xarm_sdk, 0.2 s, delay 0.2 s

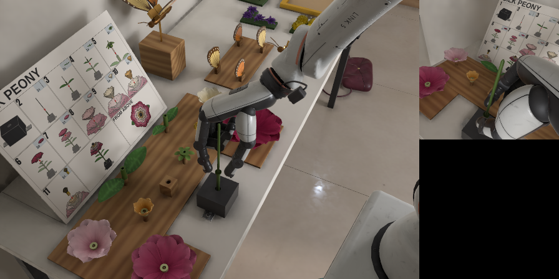R 468 -1 864, -12 40 -91, 92 39 5, 10, tips 21 44 176, 22 89 178, 9 62 105, -14 58 93, -31 56 83. Camera 161 460 1540, 40 -55 -73, -81 -58 0
arm.set_servo_cartesian([467.5, -0.5, 863.9, 177.1, -24.6, 114.1])
arm.set_gripper_position(64)
arm.move_thumb(21.1, 44.0, 176.4)
arm.move_index(21.8, 88.8, 178.0)
arm.move_middle(9.2, 62.3, 104.9)
arm.move_ring(-14.4, 57.8, 92.5)
arm.move_little(-31.0, 56.3, 83.4)

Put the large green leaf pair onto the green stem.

arm.set_servo_cartesian([487.0, -17.5, 880.8, 177.1, -24.6, 114.1])
arm.set_gripper_position(65)
arm.move_thumb(21.3, 44.6, 176.4)
arm.move_index(21.3, 87.8, 178.0)
arm.move_middle(9.1, 62.4, 105.2)
arm.move_ring(-14.5, 57.3, 93.7)
arm.move_little(-30.1, 55.4, 84.0)
